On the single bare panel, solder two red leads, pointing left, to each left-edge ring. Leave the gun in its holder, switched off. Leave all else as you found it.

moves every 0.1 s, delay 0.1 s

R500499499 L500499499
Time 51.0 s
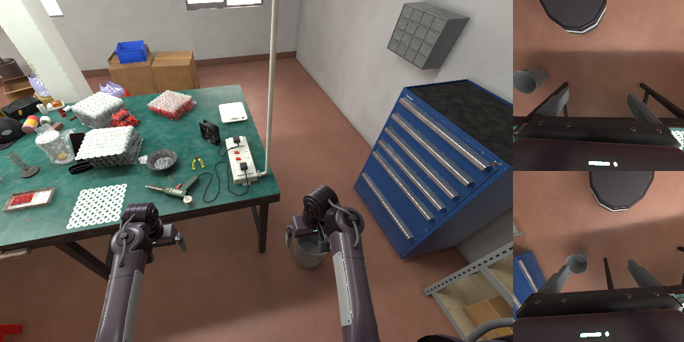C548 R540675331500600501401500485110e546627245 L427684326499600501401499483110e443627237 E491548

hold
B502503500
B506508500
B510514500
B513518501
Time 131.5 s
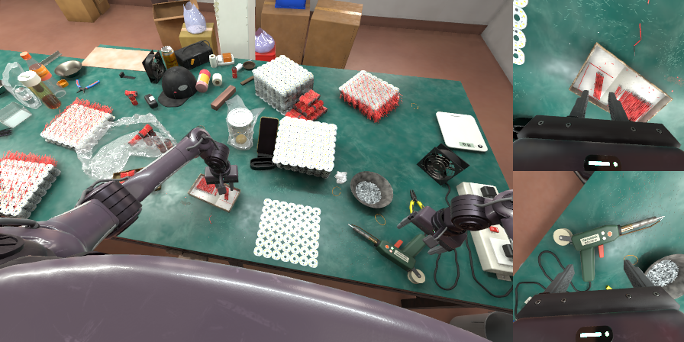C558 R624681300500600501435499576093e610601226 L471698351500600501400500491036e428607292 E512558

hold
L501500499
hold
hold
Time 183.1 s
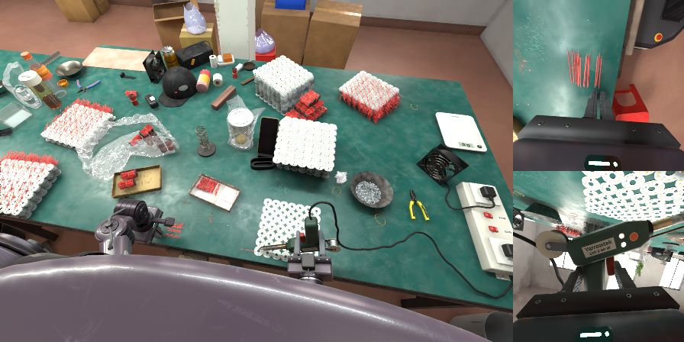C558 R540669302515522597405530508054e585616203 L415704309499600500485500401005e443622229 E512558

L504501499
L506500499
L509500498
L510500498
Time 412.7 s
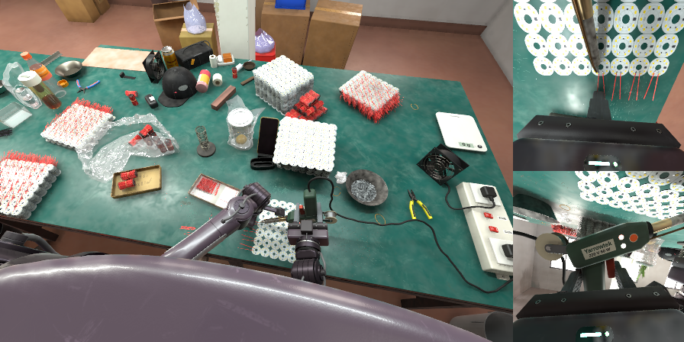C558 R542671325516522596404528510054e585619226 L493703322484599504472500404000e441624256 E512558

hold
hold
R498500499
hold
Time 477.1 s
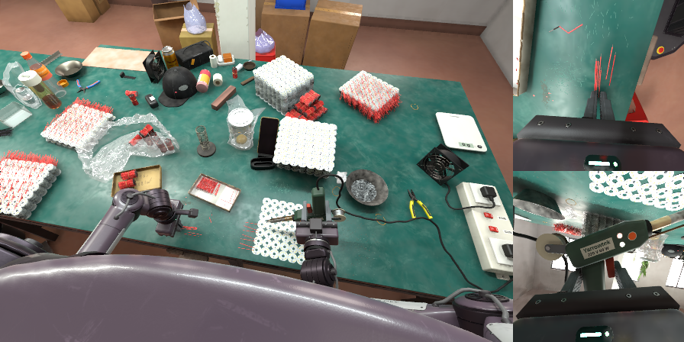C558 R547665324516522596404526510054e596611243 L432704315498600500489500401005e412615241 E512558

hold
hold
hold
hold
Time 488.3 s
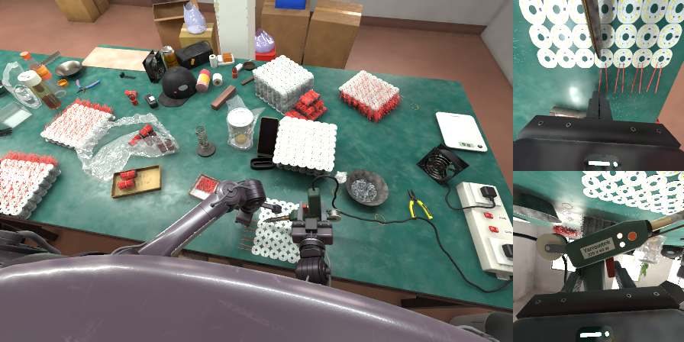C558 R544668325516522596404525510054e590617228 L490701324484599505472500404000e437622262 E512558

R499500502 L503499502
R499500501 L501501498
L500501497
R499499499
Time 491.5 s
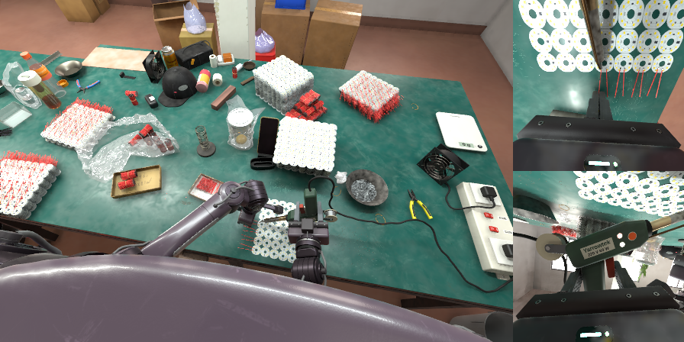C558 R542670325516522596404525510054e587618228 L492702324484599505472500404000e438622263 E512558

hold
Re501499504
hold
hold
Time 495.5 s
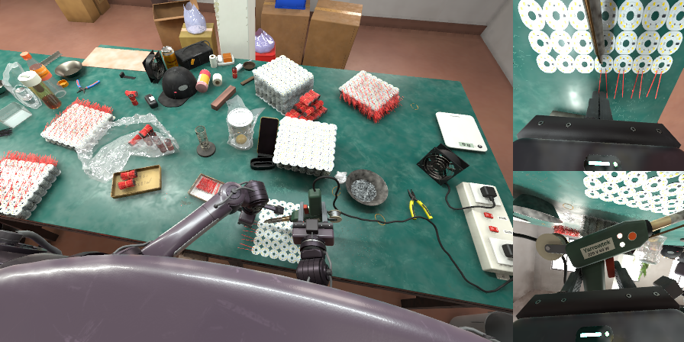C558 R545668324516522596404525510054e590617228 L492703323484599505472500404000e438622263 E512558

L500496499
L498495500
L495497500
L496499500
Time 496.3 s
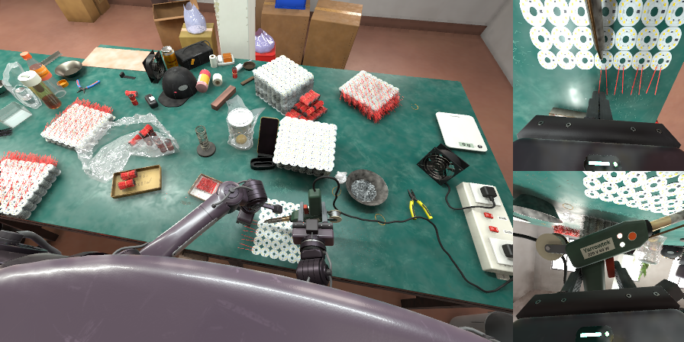C558 R545668324516522596404525510054e590617228 L491701324484599505472500404000e437622262 E512558

R496500501 L500496504500501500500
R496500501 L500498502
R497499501 L501501498
R498499500 L501502497
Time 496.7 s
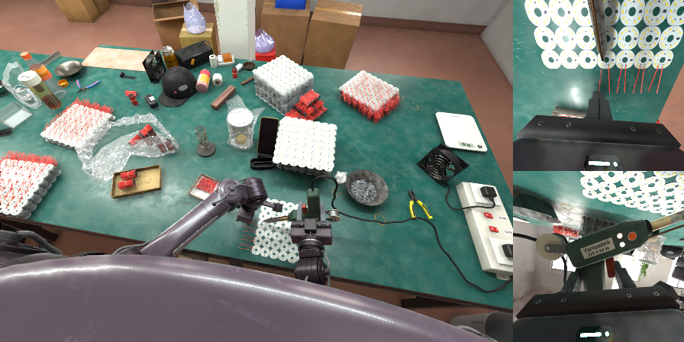C558 R544669325516522596404525510054e589617228 L491701325484599505472500404000e438622263 E512558

hold
R499499499 L499499499
hold
hold
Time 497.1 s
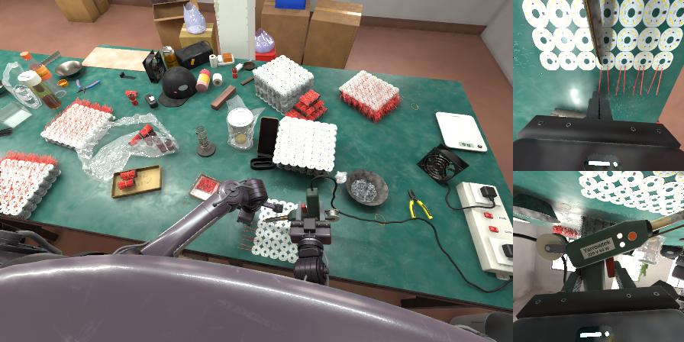C558 R543669325516522596404525510054e589617228 L491701324484599505472500404000e438622263 E512558

hold
R497500499 L500500498
R495501498 L500501497
R496502498 L500502497
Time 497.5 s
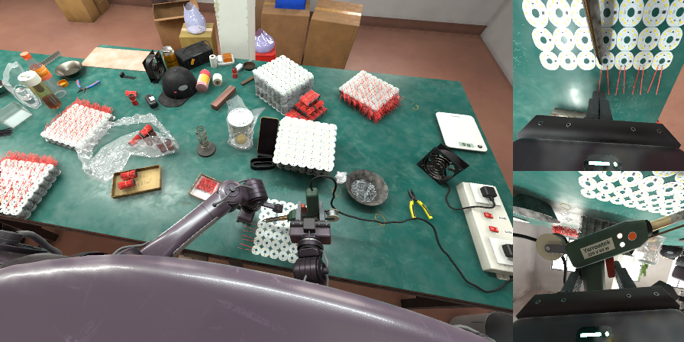C558 R543669325516522596404525510054e588617228 L491701324484599505472500404000e438622263 E512558

R497502499 L500503498
R499503499
R500505499
R500504499
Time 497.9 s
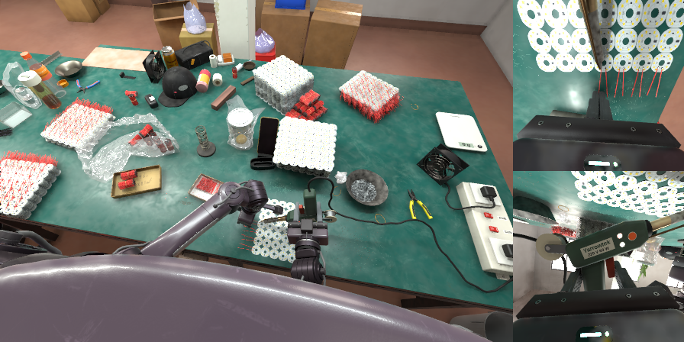C558 R542671325516522596404525510054e587618228 L492702324484599505471500404000e438622263 E512558

hold
hold
hold
hold
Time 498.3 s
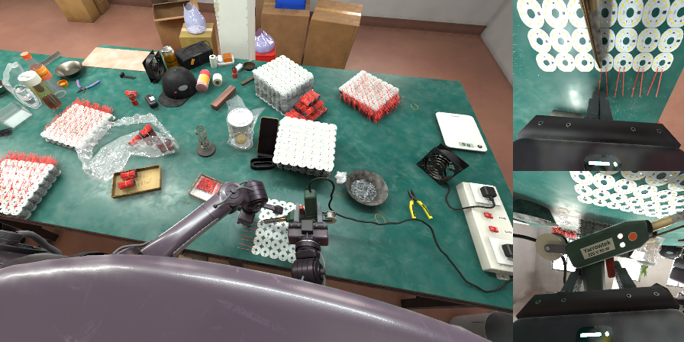C558 R542672325516522596404524510054e586618228 L491703324483599505472500404000e437622263 E512558

hold
hold
hold
hold
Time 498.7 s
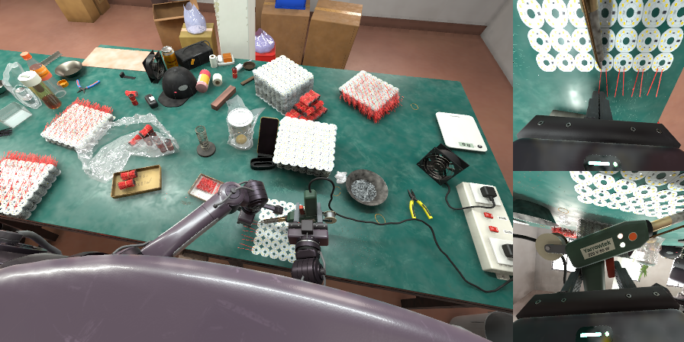C558 R542672325516522596403524510054e586618228 L492703324483599505472500404000e438622263 E512558

hold
hold
hold
hold
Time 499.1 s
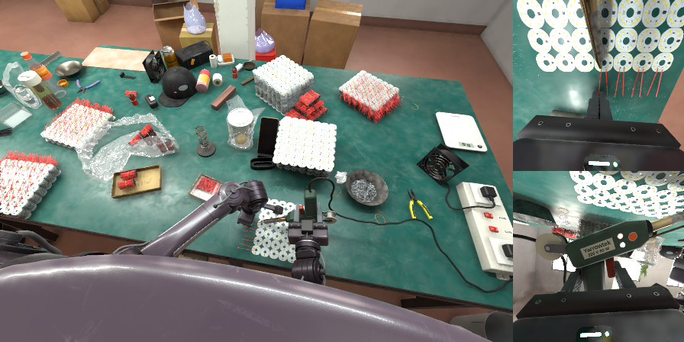C558 R542672325516522596403524510054e586618228 L492702324483599505472500404000e438622263 E512558

hold
hold
hold
hold
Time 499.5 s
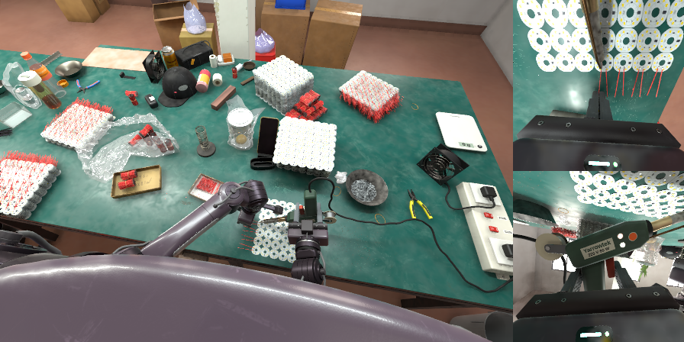C558 R542672325516522596403524510054e586618228 L492702324483599505472500404000e438622263 E512558

hold
hold
hold
hold
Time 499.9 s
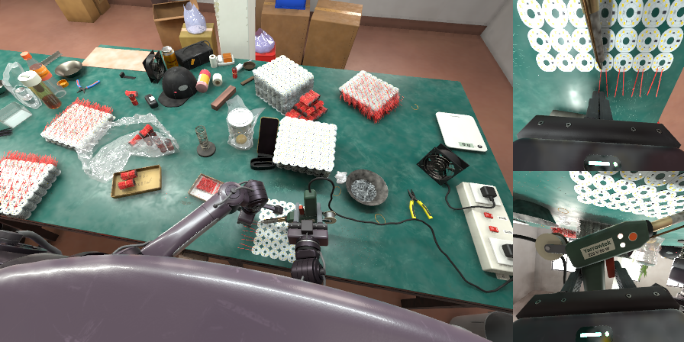C558 R542672325516522596403524510054e586618228 L492702324483599505471500404000e438622263 E512558

hold
L499500499
hold
hold
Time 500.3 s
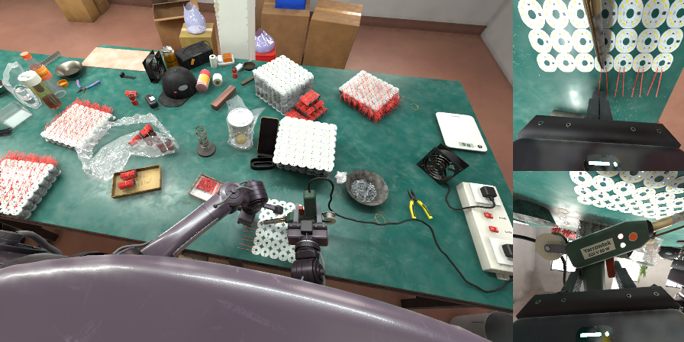C558 R542672325516522596404525510054e586618228 L492702324484599505472500404000e438622263 E512558

hold
hold
hold
hold
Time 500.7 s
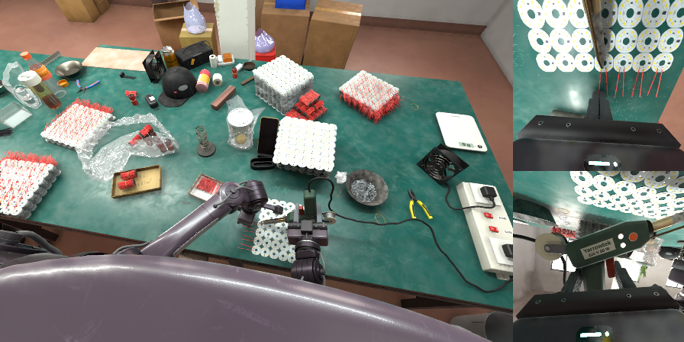C558 R542672325516522596404525510054e586618228 L492703324484599505472500404000e438622263 E512558

R501496499
R503493500
R505492499
R507492497e510496502
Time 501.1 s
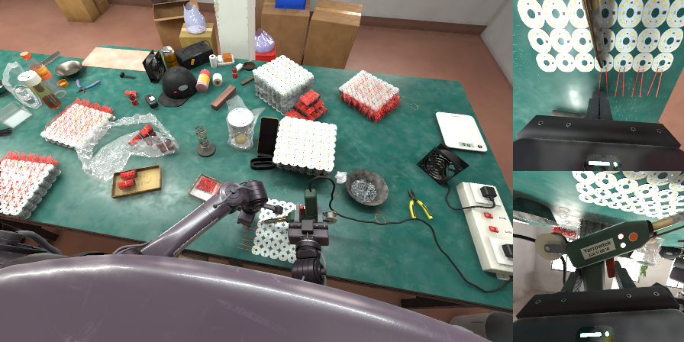C558 R543671325516522596404525510054e587618228 L492703324484599505472500404000e438622263 E512558

hold
hold
hold
hold
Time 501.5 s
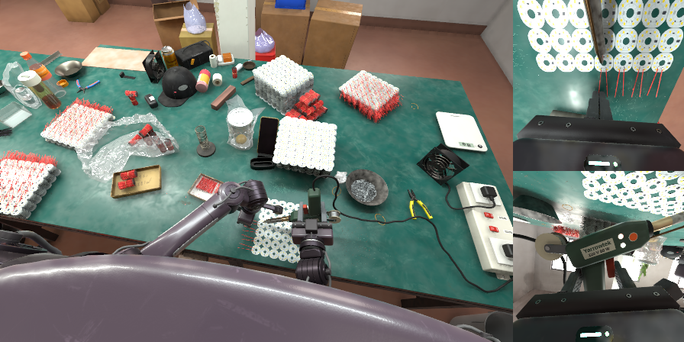C558 R544669325516522596404525510054e590617229 L491702324484599505472500404000e437622263 E512558

L499497499
L498496499
L497496500
L496497500
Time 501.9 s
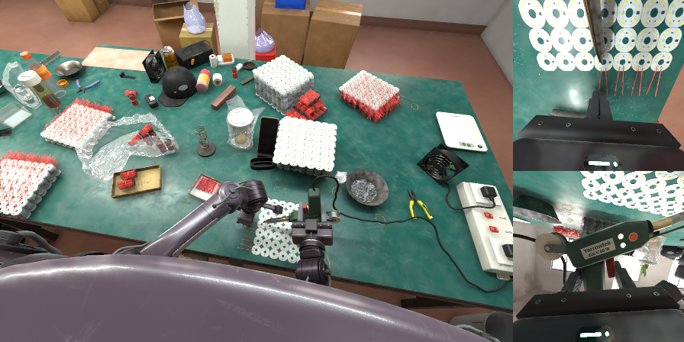C558 R544669325516522596404525510054e590617229 L491702324484599505472500404000e437622262 E512558

L497499500
hold
hold
hold
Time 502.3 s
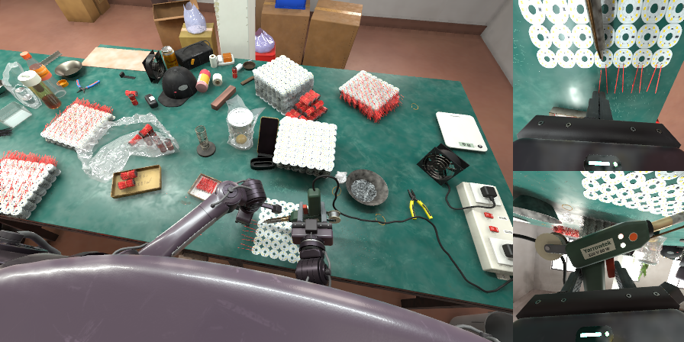C558 R544669325516522596404525510054e590617229 L490701324484599505472500404000e437622262 E512558

hold
hold
hold
hold
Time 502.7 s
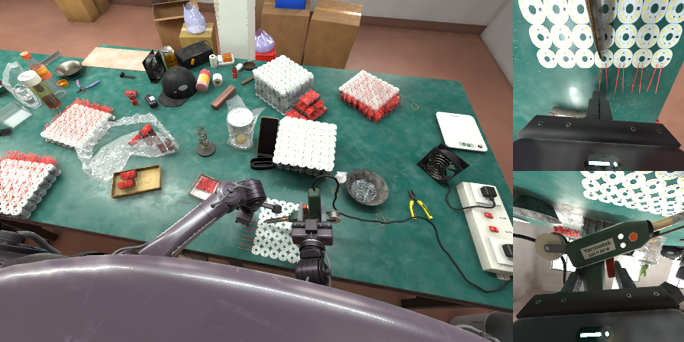C558 R544669325516522596404525510054e590617229 L490701324484599505472500404000e437622262 E512558

hold
hold
hold
hold
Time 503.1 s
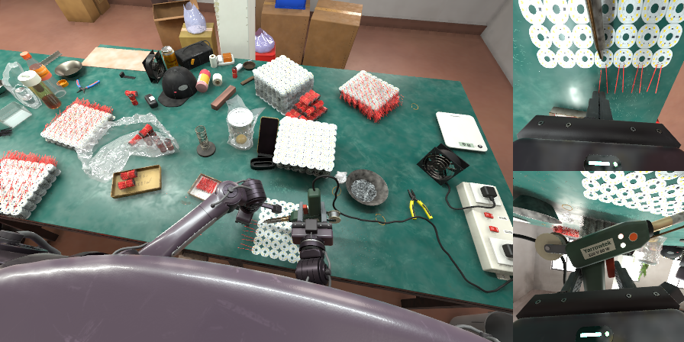C558 R544669325516522596404525510054e590617229 L490701324484599505472500404000e437622262 E512558

hold
hold
hold
hold
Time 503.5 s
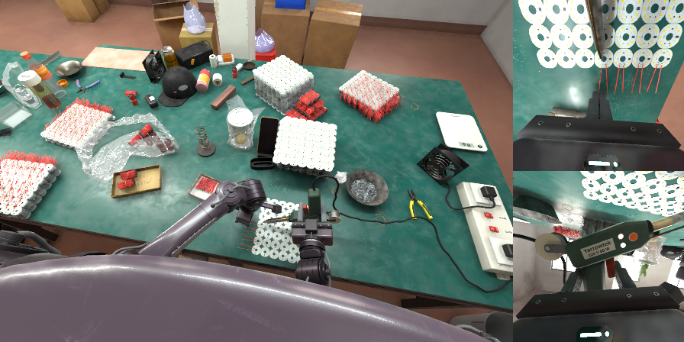C558 R544669325516522596404525510054e590617229 L490701324484599505472500404000e437622262 E512558

hold
hold
hold
hold
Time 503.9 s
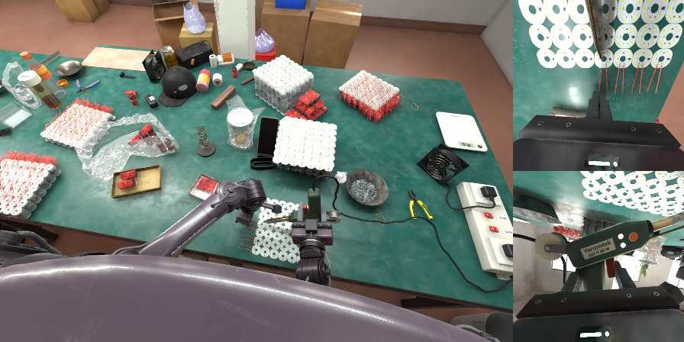C558 R544669325516522596404525510054e590617229 L490701324484599505472500404000e437622262 E512558

hold
hold
hold
hold
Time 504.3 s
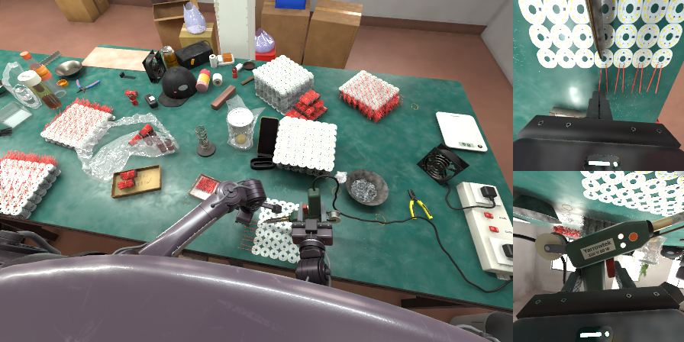C558 R544669325516522596404525510054e590617229 L490701324484599505472500404000e437622262 E512558

R499498499 L501498502
R498498500 L502497504
R497499500 L502499501
R497500500 L502502497
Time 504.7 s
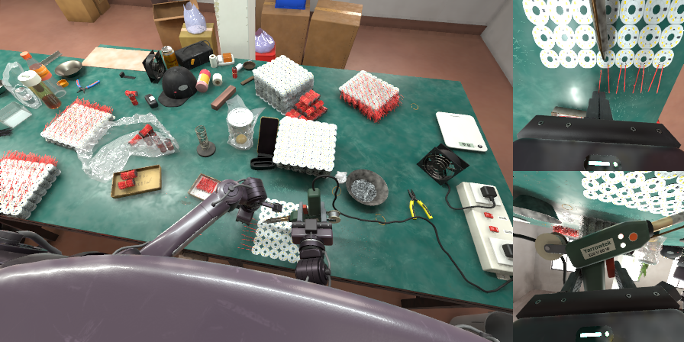C558 R544669325516522596404525510054e590617229 L491701325484599505472500404000e438622263 E512558

hold
hold
hold
R499499499
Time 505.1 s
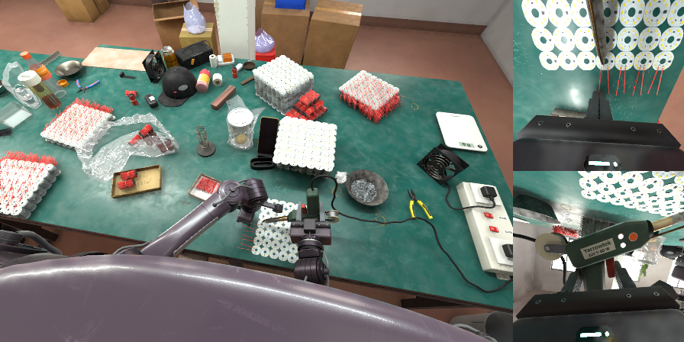C558 R544669325516522596404525510054e589617229 L491701325484599505472500404000e438622263 E512558

R497500499 L500500498
R496500500 L501501496
R497500500 L501503496
R498501500 L500503498
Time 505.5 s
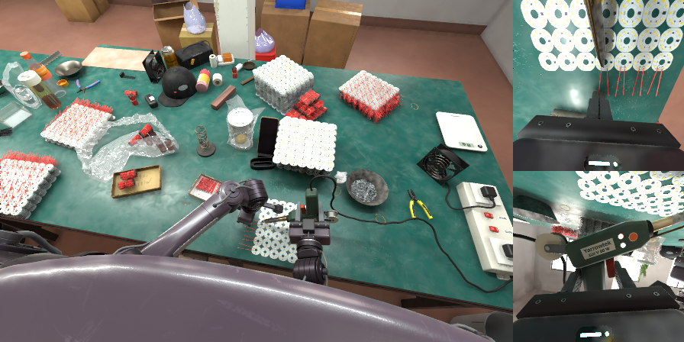C558 R543669325516522596404525510054e588618229 L492702324484599505472500404000e438622262 E512558

R499503499
R500505498 L499500499500499500500
R500503499
hold
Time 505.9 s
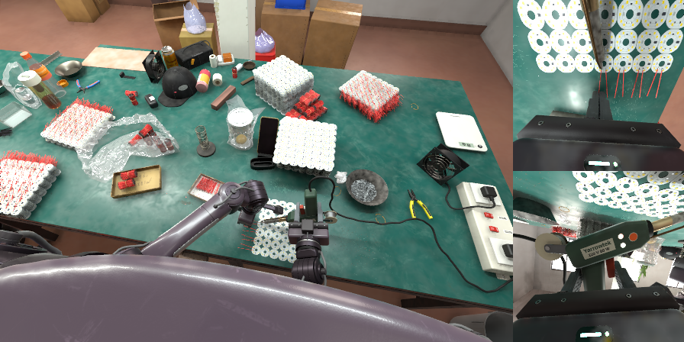C558 R542671325516522596404525510054e587618229 L492702324484599505472500404000e438622263 E512558

hold
hold
R500499499
hold
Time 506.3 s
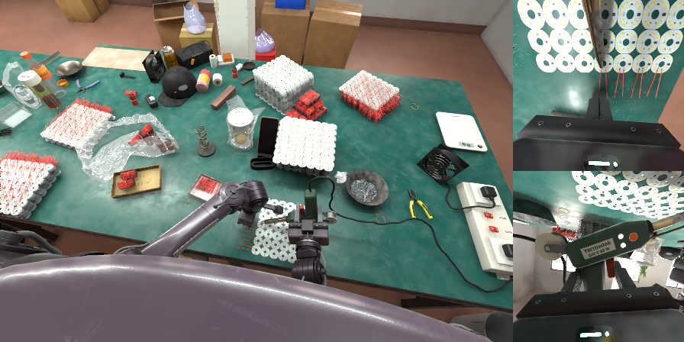C558 R542672325516522596404525510054e587618229 L492702324484599504472500404000e438622263 E512558

hold
hold
hold
R500494499
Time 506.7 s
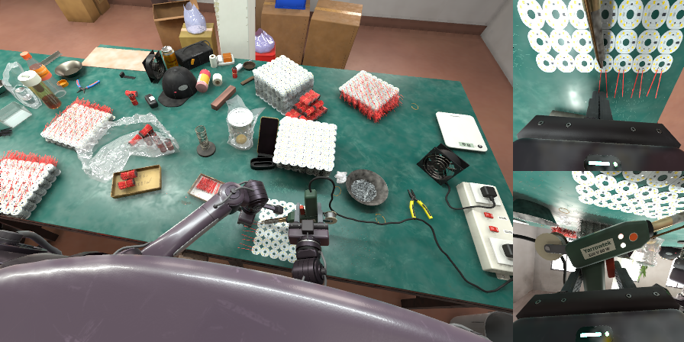C558 R543672325516522596404525510054e587618229 L492702324484599504472500404000e438622263 E512558

R501491499
R502493500
R501496501
R499498500
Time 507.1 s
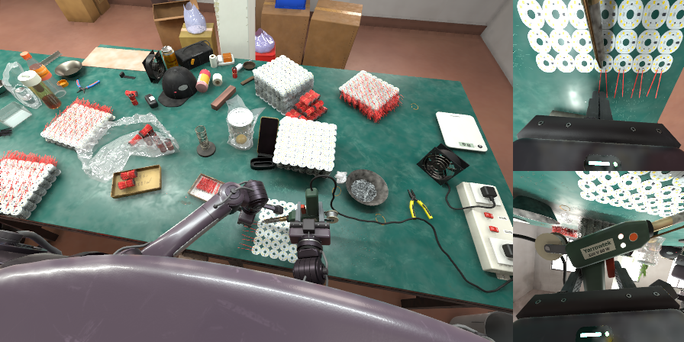C558 R543669325516522596404525510054e588617229 L492702324484599504472500404000e438622263 E512558

R497500500
R496501500
R497501499
R499504499
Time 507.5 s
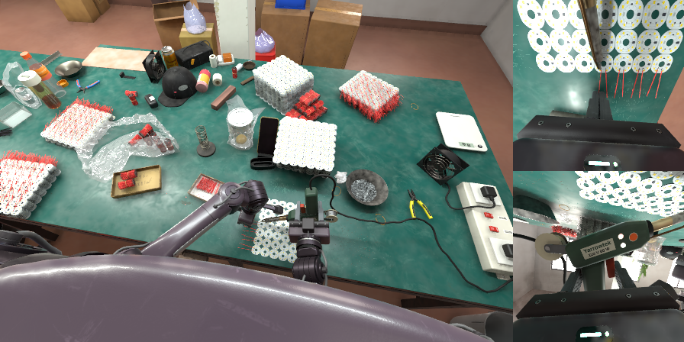C558 R542670326516522596404525510054e587618229 L492702324484599504472500404000e438622263 E512558

R500507499
R500504499
hold
hold
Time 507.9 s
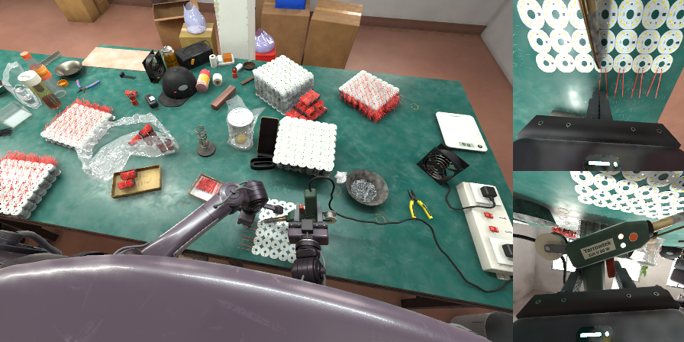C558 R542672326516522596404525510054e586618229 L492703324484599504472500404000e438622263 E512558

hold
hold
R500500499500499498500
hold
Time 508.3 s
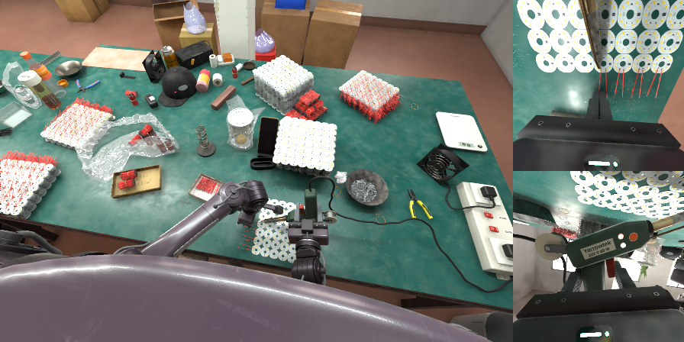C558 R542672326516522596404525510054e586618229 L492703324484599504472500404000e438622263 E512558

hold
hold
hold
hold
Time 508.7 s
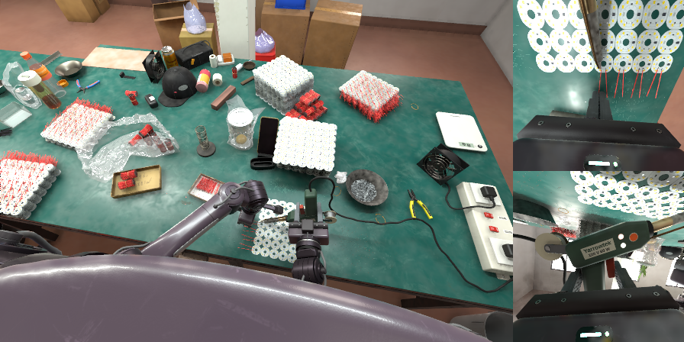C558 R543672326515522596404525510054e587618229 L492703324484599504472500404000e438622263 E512558

hold
R499499499
hold
hold
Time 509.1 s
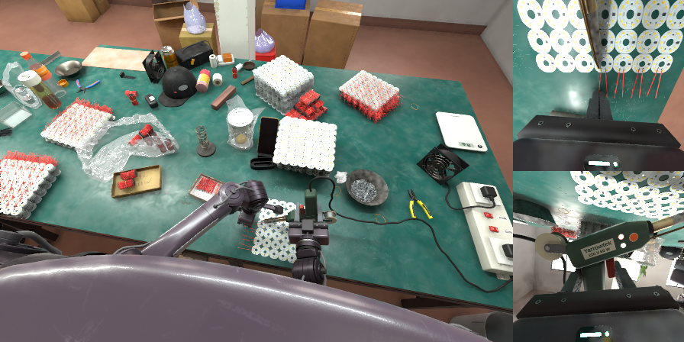C558 R543672326516522596404525510054e587618229 L492703324484599504472500404000e438622263 E512558

hold
hold
hold
hold
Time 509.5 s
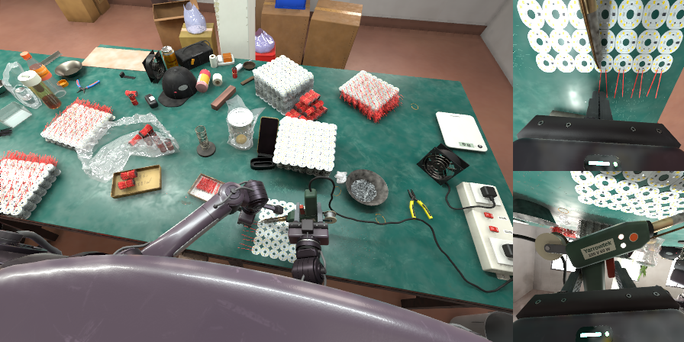C558 R543672326516522596404525510054e586618229 L492703324484599504472500404000e438622263 E512558

hold
hold
hold
hold
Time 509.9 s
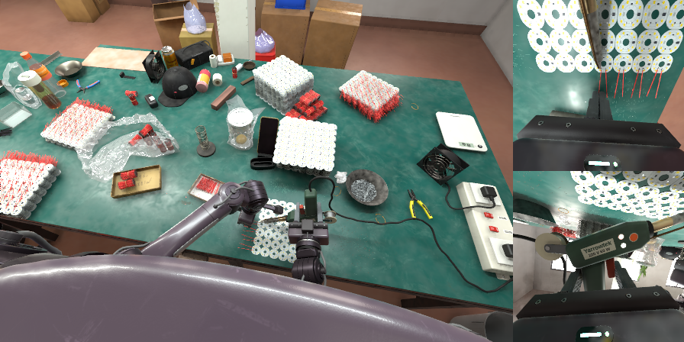C558 R542672326516522596404525510054e586618229 L492703324484599504472500404000e438622263 E512558

hold
hold
hold
hold
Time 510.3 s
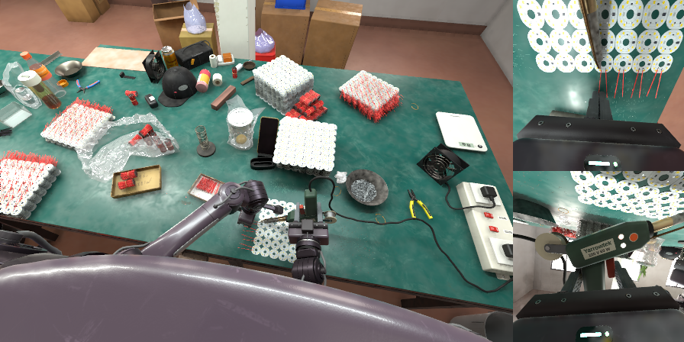C558 R542672326516522596404525510054e586618229 L492703324484599504472500404000e438622263 E512558

hold
hold
R501496499
R502493499
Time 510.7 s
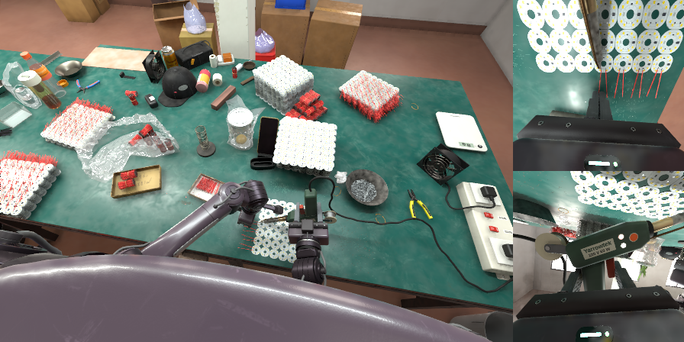C558 R542672326516522596404525510054e586618229 L492703324484599504472500404000e438622263 E512558

R505491498
R507491498
R504494498
hold
